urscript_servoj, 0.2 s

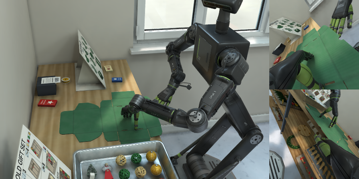R joints 17 51 -81 133 -11 -61 61, 249 -97 759, 5 3 -100, 85 52 6, 28, tips 56 104 74, 27 141 101, 4 153 102, -17 143 99, -39 121 87. L joints 48 30 -60 84 80 -61 -46, 478 62 816, 1 -2 -100, -12 99 -2, 96, tips 16 9 123, 21 -106 124, 4 -107 125, -13 -107 122, -28 -104 102. Torso joints 440. Base. Camera 737 1356 1791, -17 -84 -51, -98 19 2
servoj([0.2972, 0.8950, -1.4142, 2.3203, -0.1884, -1.0603, 1.0688]) # right
rq_move(179) # right
set_thumb([0.056, 0.104, 0.074]) # right
set_index([0.027, 0.141, 0.101]) # right
set_middle([0.004, 0.153, 0.102]) # right
set_ring([-0.017, 0.143, 0.099]) # right
set_little([-0.039, 0.121, 0.087]) # right
servoj([0.8351, 0.5320, -1.0555, 1.4720, 1.4008, -1.0692, -0.7975]) # left
rq_move(0) # left
set_thumb([0.016, 0.009, 0.123]) # left
set_index([0.021, -0.106, 0.124]) # left
set_middle([0.004, -0.107, 0.125]) # left
set_ring([-0.013, -0.107, 0.122]) # left
set_little([-0.028, -0.104, 0.102]) # left
set_torso([0.440])
set_base([0.000, 0.000, 0.0000])

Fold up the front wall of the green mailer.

servoj([0.3339, 0.9100, -1.4220, 2.3836, -0.1556, -1.1123, 1.0623]) # right
set_index([0.027, 0.143, 0.097]) # right
set_ring([-0.017, 0.144, 0.098]) # right
set_little([-0.040, 0.122, 0.085]) # right
servoj([0.8380, 0.5285, -1.0646, 1.4635, 1.3924, -1.0803, -0.7926]) # left
rq_move(28) # left
set_thumb([0.016, 0.007, 0.123]) # left
set_middle([0.005, -0.099, 0.127]) # left
set_torso([0.439])
set_base([0.000, 0.000, -0.0002])
